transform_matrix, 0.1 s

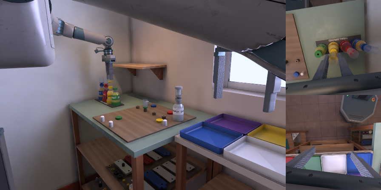R 541 -324 252, 0 0 -100, 0 100 0, 128. L 480 692 198, 0 0 -100, -21 98 0, 32. Base. Camera 133 -619 374, 41 88 -23, 90 -43 -3
right matrix: -1.000 0.000 -0.002 0.541 0.000 1.000 0.000 -0.324 0.002 0.000 -1.000 0.252; gripper: 0.128
left matrix: -0.978 -0.210 -0.002 0.480 -0.210 0.978 -0.001 0.692 0.002 -0.001 -1.000 0.198; gripper: 0.032
base: 0.000 0.000 0.000

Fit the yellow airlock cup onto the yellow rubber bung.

right matrix: -1.000 0.000 -0.001 0.541 0.000 1.000 0.001 -0.324 0.001 0.001 -1.000 0.252
left matrix: -0.978 -0.210 -0.001 0.479 -0.210 0.978 0.001 0.693 0.001 0.001 -1.000 0.193; gripper: 0.027
